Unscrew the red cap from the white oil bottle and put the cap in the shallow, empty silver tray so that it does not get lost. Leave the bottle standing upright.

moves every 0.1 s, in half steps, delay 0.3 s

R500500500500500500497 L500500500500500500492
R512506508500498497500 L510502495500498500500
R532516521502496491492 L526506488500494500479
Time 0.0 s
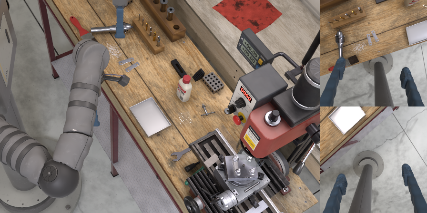C560 R468827439500600501504500400124e453780358 L484820520500600500505500400124e443771592

R559530539505492486500 L551512475500490500500
R584542553507486477492 L577516461498484499465
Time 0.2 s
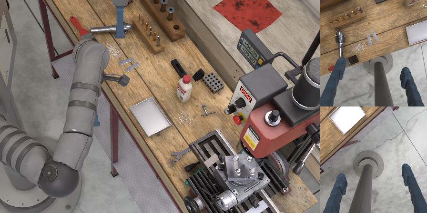C560 R469828440501600500505500400124e454780359 L484820520500600500506500400124e444771591

R602548566509484471500 L592520453498480499500
R614550574511482467495 L599522451498478499487
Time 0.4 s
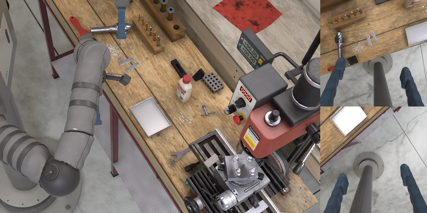C560 R474830443505600502507501400112e455781360 L488821518500600500508500400103e445771589

R620552579512480465500 L598526453500478497500
R623554579513480464493e532552542 L598528453498480496487
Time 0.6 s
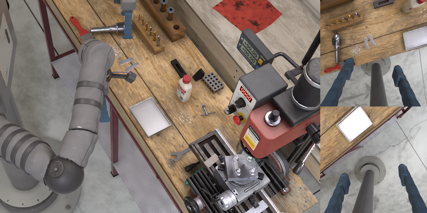C560 R479833446510599503511502401111e457783363 L494822515500600499512499401089e449772584

R623560579513478461500 L595532453498480496500
R620562576514478459494 L593536452498480496487
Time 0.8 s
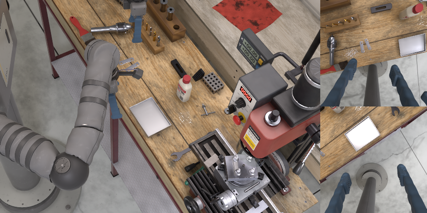C560 R488837452518598507516504401106e460785367 L502824511499600499518499402076e453772578

R615564575513478458500 L595540450500478497500
R608564574514476457497 L596540449500478497500
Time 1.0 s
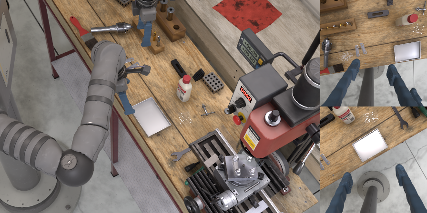C560 R498841458527596511522505403099e463789370 L509826508500600499524499403063e457774573

R600564572516476455500 L596542449498478496500
R592560565516476455500 L595542450498480496500
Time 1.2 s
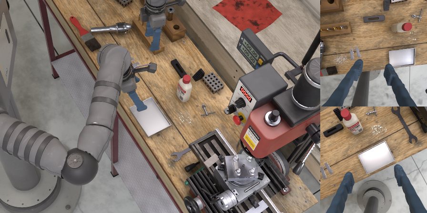C560 R507846464536592516528506404093e465794373 L516829504500600499529499404050e460775566

R581552556516476455500e494586500 L590548452498480496500
R572546548516474455500 L589552453498480496500
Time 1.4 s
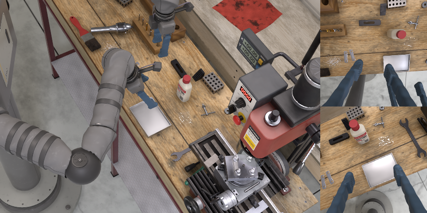C560 R517853471547585523536505407090e466799375 L525833499501600498536498407050e463777558

R559538539514476459500 L580550458500482497500
R544530528513480464500 L567542463500484497500
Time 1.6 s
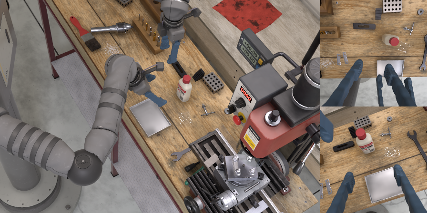C560 R522856474553580528541504409090e466805376 L531836496501600498540498408050e465779550

R528520519510486474500 L548530473
L529516485500494497500
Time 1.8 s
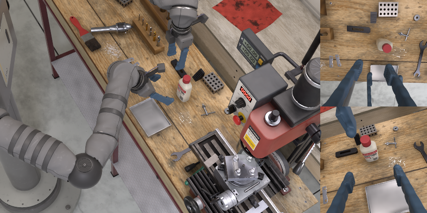C560 R528859478559573534548503412090e465812375 L537840492501600498544497410050e467782540

hold
R502500501501498496500
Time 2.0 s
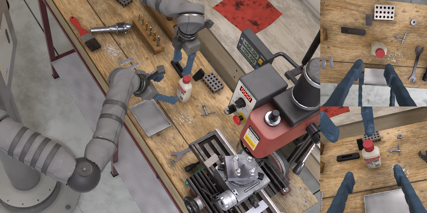C560 R530861480563567539552501414090e464816374 L542842490501600498548497412050e468785532

hold
R500500500
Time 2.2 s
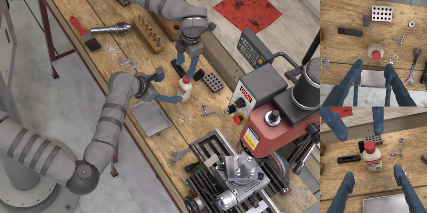C560 R531861480564565541553501415090e464817374 L543843489502600498548497413050e468785529

hold
R509510505
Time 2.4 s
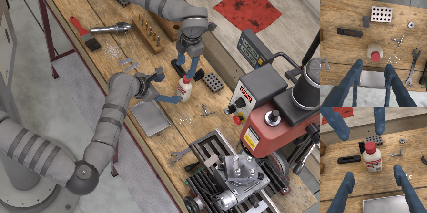C560 R531861480565564541553500415090e463818374 L543843489502600498548497413050e468785529

R522524514
R540544527500502500500
R555562540500502500493
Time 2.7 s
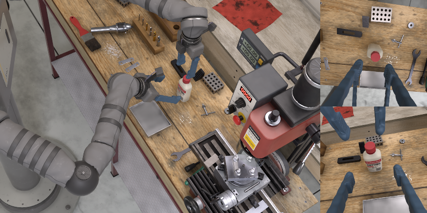C560 R531861480565564541553500415090e463818374 L543843489502600498548497413050e468785529

R564570546
R565570544501502498488
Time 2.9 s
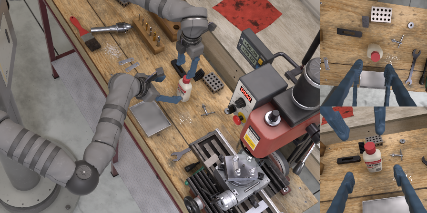C560 R534864482565564541553500415090e464819376 L543843489502600498548497413050e468785529

R559562536
R551550529
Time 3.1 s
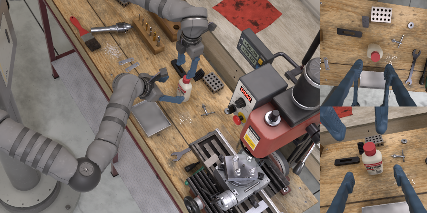C560 R537868485565564541553500415090e466822381 L543843489503600498548497413050e468785529

R537536519
R523520510
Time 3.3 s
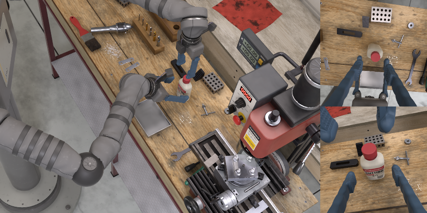C560 R544875489565564540552501415078e467825386 L543843489503600498548497413050e468785529

hold
R504502501500500500466
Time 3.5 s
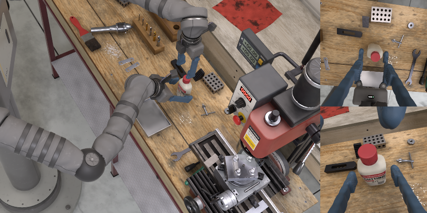C560 R547878490565564540552501415078e467827390 L544843489503600498548497413050e468785529

hold
hold
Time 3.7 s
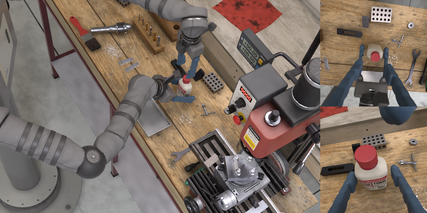C560 R548879491565564540552501415078e467827391 L544843489503600498548497413050e468785529

hold
hold
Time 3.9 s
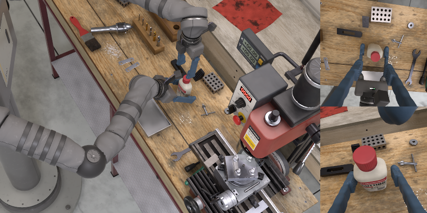C560 R548879491565564540552501415078e467827391 L544843489503600498548497413050e468785529

hold
hold
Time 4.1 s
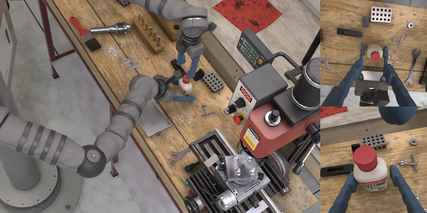C560 R548879491565564540552501415052e467827391 L544843489503600498548497413050e468785529

R500500500498500499500 L503512500500504500500
R500498500497500497500 L506528500500508500500
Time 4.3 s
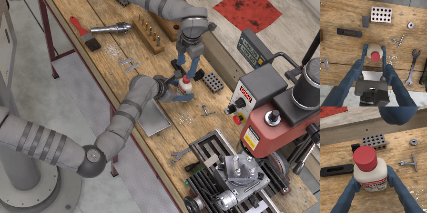C560 R548879491565564540552501415052e467827391 L544843489502600498548497413050e468785529

R499498502495500496500 L507544501500514500500
R499496502497500495500 L510550501501518498500
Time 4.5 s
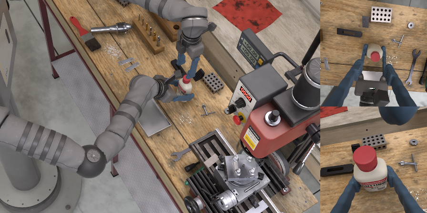C560 R548879491565564540552501415052e467827391 L544843489503600498548497413050e468786529

L507544501
L504528501501510498500
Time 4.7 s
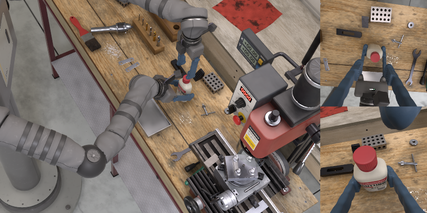C560 R548879491566564540552499415052e467827391 L544846489502600498546497411050e468787528

hold
L502504501
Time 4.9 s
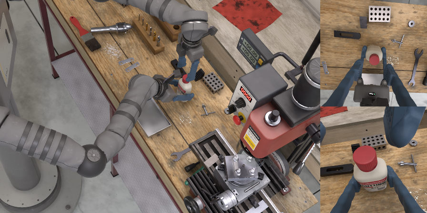C560 R548879491567563539552498415052e467827391 L545850489502600498542497409050e468790528

hold
hold
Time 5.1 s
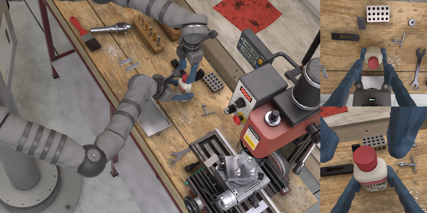C560 R548879491567563539552497415052e467827391 L545852489503600498540497408050e468790528

L500504500
L500516500
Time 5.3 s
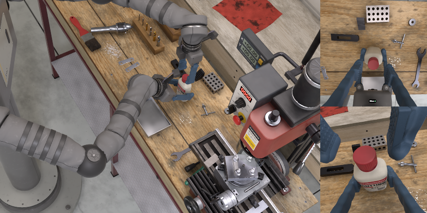C560 R548879491567563539552497415052e467827391 L545852489503600498539497408050e468790528

L500530503
L500536503
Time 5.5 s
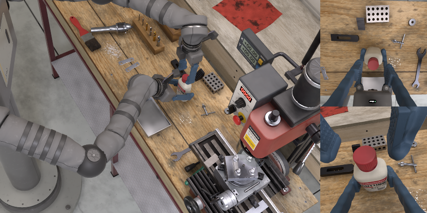C560 R548879491567563539552497415052e467827391 L545852489503600498539497408050e468790528

L502532501
L503520500
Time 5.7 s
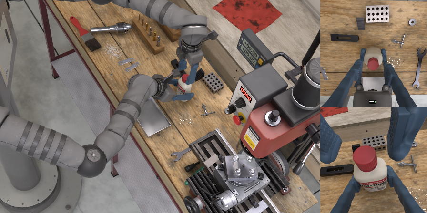C560 R548879491567563539552497415052e467827391 L545853489503600498539497408050e468791528

hold
hold
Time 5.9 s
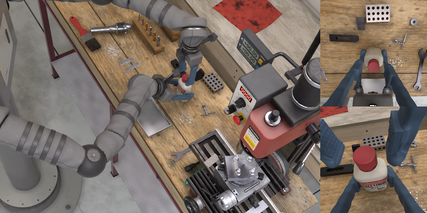C560 R548879491567563539552497415052e467827391 L545856490503600498539497408050e469793529

L500502500500500500467
hold
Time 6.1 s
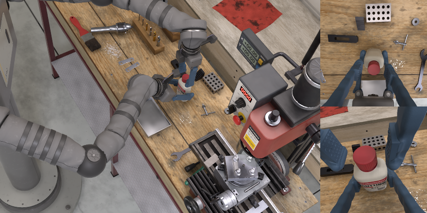C560 R548879491567563539552497415052e467827391 L545858490503600498539497408050e469794528

hold
hold
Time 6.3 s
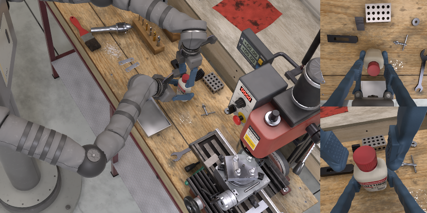C560 R548879491567563539552497415052e467827391 L545858490503600498539497408050e469794528

hold
hold
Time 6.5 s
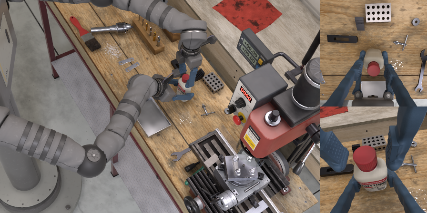C560 R548879491567563539552497415052e467827391 L545858490503600498539497408036e469794528

L500500500500496500500
L500500500497476500500
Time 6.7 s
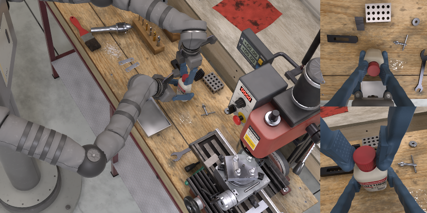C560 R548879491567563539552497415052e467827391 L545858490503600498539497408026e469794528

L498500499497450500500
L498500499496412502500
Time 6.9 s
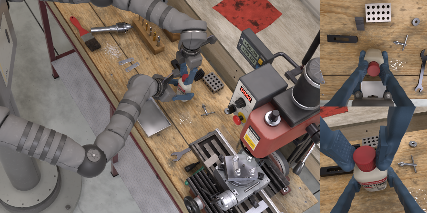C560 R548879491567563539552497415052e467827391 L545858490503600498539497408026e469794528

L498500499495378503500e500512503
L498500499495356503500
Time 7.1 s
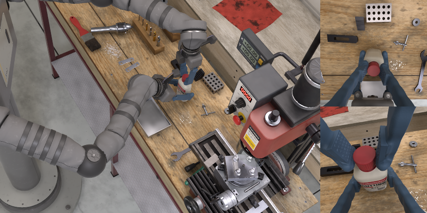C560 R548879491567563540554497416052e467827391 L545858490503600498543497410026e469794529

L498500499495346503500
L498500499495344503500
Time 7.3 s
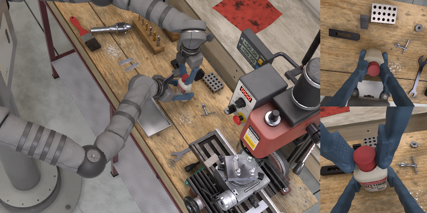C560 R548879491567563540554497416052e467827391 L545858490503600498569496428026e469794529

L498500499495344503500
L498500499495346503500
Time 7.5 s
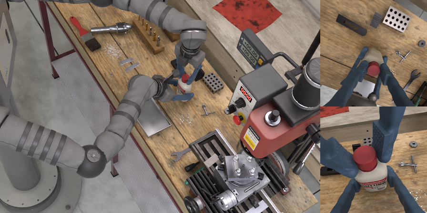C560 R548879491567563539552497415052e467827391 L545858490503600498588496452026e469795529

L500500500495346503500
L500500500495344503500
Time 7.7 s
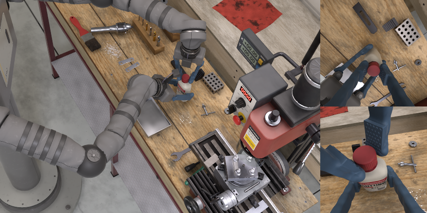C560 R548879491567563539552497415052e467827391 L545858490503600498600497492026e469796529

L500500500495344503500e500514497
L500498500495344503500
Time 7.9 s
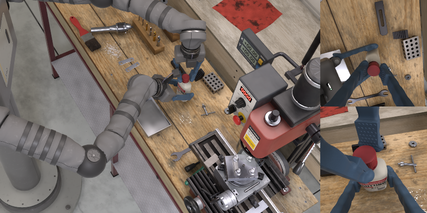C560 R548879491567563539552497415052e467827391 L545858490503600498590498543026e469796529

L500498500495344503500
L500500500495344503500
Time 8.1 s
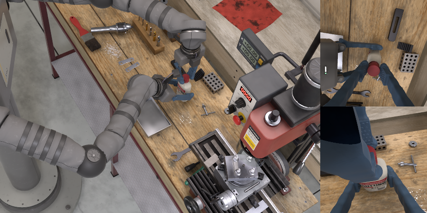C560 R548879491567563539552497415052e467827391 L545858490503600498565499576026e469797529

L500500500495344503500
L500500500495344503500
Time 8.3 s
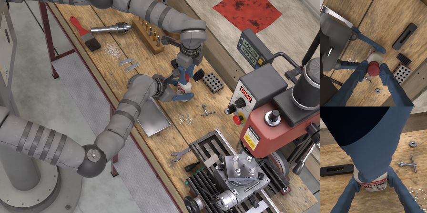C560 R548879491567563539552497415052e467827391 L545858490503600498529501596026e469798529

L500500500495344503500
L498500499495344503500
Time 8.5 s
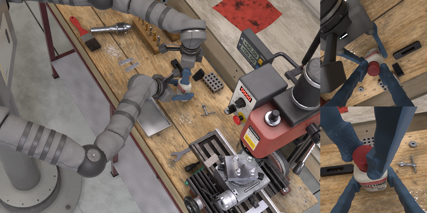C560 R548879491567563539552497415052e467827391 L545858490503600498487502599026e469798529

L500500500495346503500
L500500500495346503500
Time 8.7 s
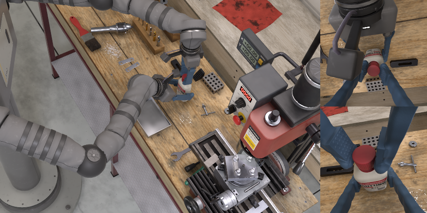C560 R548879491567563539552497415052e467827391 L545858490503600498448503585026e469799529

L500500500493344505500
L500498500493344505500e500498494
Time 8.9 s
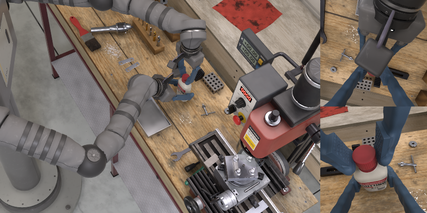C560 R548879491567563539552497415052e467827391 L545858489504600498424504565026e469800529

L500498500496344505500
L500498500496344505500
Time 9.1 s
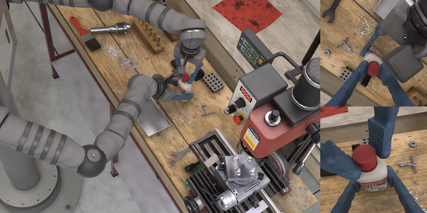C560 R548879491567563539552497415052e467827391 L545858489503600498402504518026e469800529

L500498500495350503500
L500494500495376503500
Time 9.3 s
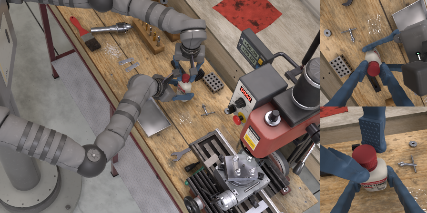C560 R548879491567563539552497415052e467827391 L545858489503600498403503477026e469800529

L500486500496408502500
L500476503499444502500
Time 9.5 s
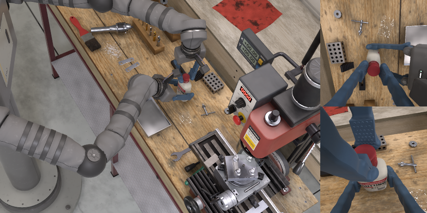C560 R548879491567563539552498415052e467827391 L545857489503600498415502448026e469800528

L500472503
L500478503
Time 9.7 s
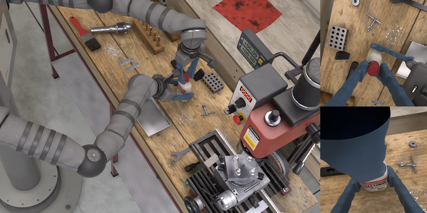C560 R548879491567563539552497415052e467827391 L545857489503600498437500422026e469800528

hold
hold
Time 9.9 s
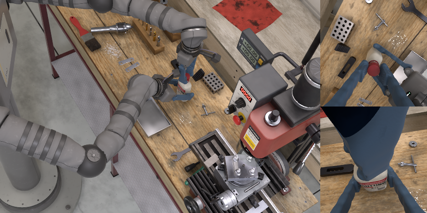C560 R548879491567563539552497415052e467827391 L545855489503600498450500413026e469799528

hold
hold
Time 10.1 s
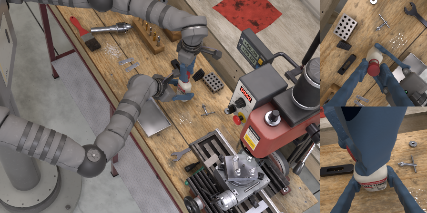C560 R548879491567563539552497415052e467827391 L545853490503600498452500412026e469798528

L490492515500502500500
R501500498502500504500 L478486528500504500500e502498571
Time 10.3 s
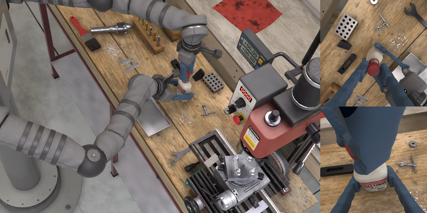C560 R548879491567563539552497415052e467827391 L545853490503600498452500412026e469798528

R500502497 L466482545500506500500
R501502496503500505540 L459482549499506502500
